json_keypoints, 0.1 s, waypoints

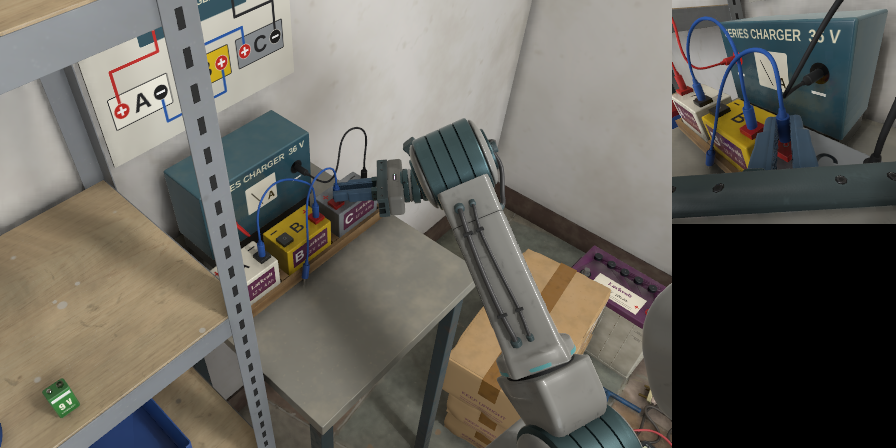R 669 -104 119, 62 77 -16, 78 -62 0, 12. Base. Camera -16 404 907, 56 -41 -72, -59 -81 -1
{"arm": {"points": [595.5, -196.6, 137.3, 657.1, -94.0, 118.7, 681.8, -113.8, 118.7]}, "base": [0.0, 0.0, 0.000]}

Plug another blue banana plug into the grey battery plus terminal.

{"arm": {"points": [595.4, -195.9, 134.3, 661.7, -97.6, 113.6, 677.3, -110.1, 113.7]}, "base": [0.5, 0.0, 0.000]}
